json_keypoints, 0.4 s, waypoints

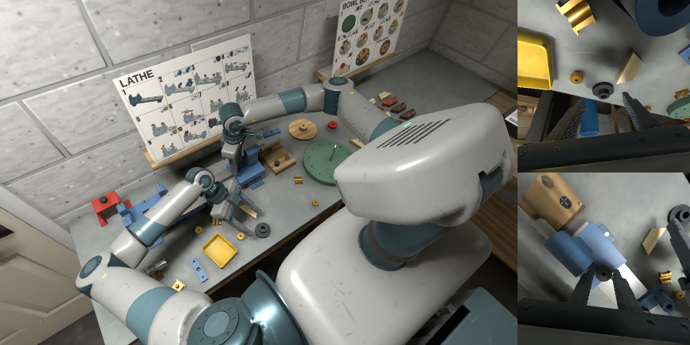R 592 -62 98, 0 0 -100, -64 76 0, 39. L 383 0 60, -49 -42 -76, 65 -76 0, 80. Base. Camera 48 221 926, 47 -33 -82, -56 -83 1
{"right": {"points": [591.5, -61.4, 218.3, 610.7, -84.4, 98.3, 572.4, -38.9, 98.2]}, "left": {"points": [441.9, 50.4, 151.6, 415.7, -37.9, 59.9, 350.7, 38.2, 59.7]}, "base": [0.0, 0.0, 0.000]}

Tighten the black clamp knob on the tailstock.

{"right": {"points": [591.2, -61.3, 218.3, 616.0, -77.9, 98.3, 566.2, -45.2, 98.3]}, "left": {"points": [441.9, 50.2, 151.7, 415.7, -38.1, 59.9, 350.7, 38.0, 59.8]}, "base": [0.0, 0.1, 0.000]}
